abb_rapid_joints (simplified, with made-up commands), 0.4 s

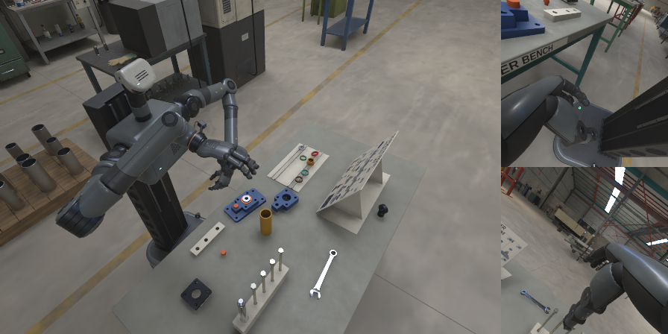R joints 87 80 -43 121 -118 81 -118, 538 -119 1232, 50 1 -86, 86 0 50, 96, tips 17 -13 122, 29 106 123, 6 107 125, -18 107 121. L joints 13 83 -61 136 104 -44 -8, 189 147 743, -75 -22 -63, -47 84 28, 26, tips 17 -17 124, 26 -76 125, 6 -43 75, -13 -40 67. Torso joints 605. Base. Camera 863 -628 1839, -35 62 -70, 90 44 -6
T_ROB_R: MoveAbsJ [87.5,79.9,-43.2,120.7,-118.1,81.1,-118.1], v10, fine, tool0;
T_ROB_R: g_MoveTo 96.0;
T_ROB_R: Set_thumb [16.9,-12.6,122.0];
T_ROB_R: Set_index [29.1,106.0,123.5];
T_ROB_R: Set_middle [5.6,106.9,124.6];
T_ROB_R: Set_ring [-18.0,106.8,121.1];
T_ROB_L: MoveAbsJ [13.0,83.5,-60.6,135.5,104.0,-44.4,-8.4], v10, fine, tool0;
T_ROB_L: g_MoveTo 26.4;
T_ROB_L: Set_thumb [16.9,-16.8,123.6];
T_ROB_L: Set_index [26.2,-75.9,125.2];
T_ROB_L: Set_middle [5.6,-43.5,74.7];
T_ROB_L: Set_ring [-13.1,-40.2,66.8];
Set_torso [605.5];
Set_base [0.0,0.0,0.0];

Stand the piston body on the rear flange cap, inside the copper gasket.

T_ROB_L: MoveAbsJ [2.3,83.1,-68.1,132.2,81.0,-28.1,-13.3], v300, fine, tool0;
T_ROB_L: g_MoveTo 27.0;
T_ROB_L: Set_thumb [16.7,-16.0,124.2];
T_ROB_L: Set_index [26.1,-75.7,125.0];
T_ROB_L: Set_middle [5.6,-42.9,74.1];
T_ROB_L: Set_ring [-13.2,-40.6,66.8];
